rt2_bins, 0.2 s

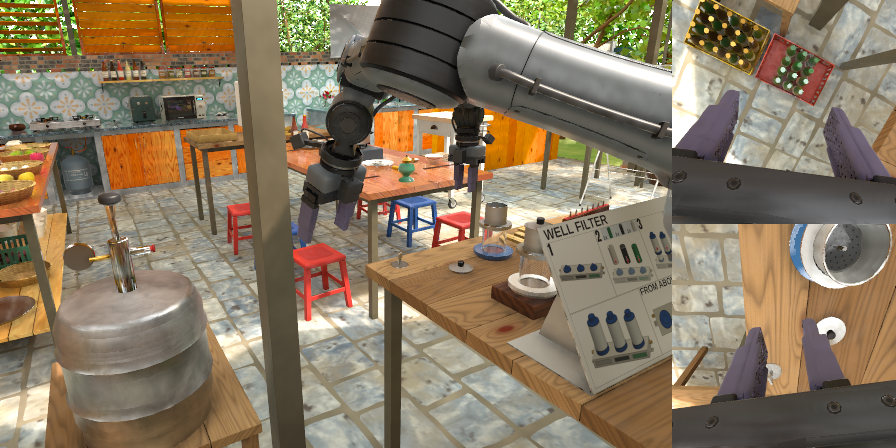R 494 -646 1010, 0 0 -100, -92 39 0, 34. L 606 38 1088, 33 -12 -94, -34 -94 0, 78. Base. Camera 235 731 1354, 43 -85 -32, -90 -44 -3

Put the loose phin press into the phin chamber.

0 128 128 128 128 128 128 163 128 128 128 128 128 128 43 144 152 148
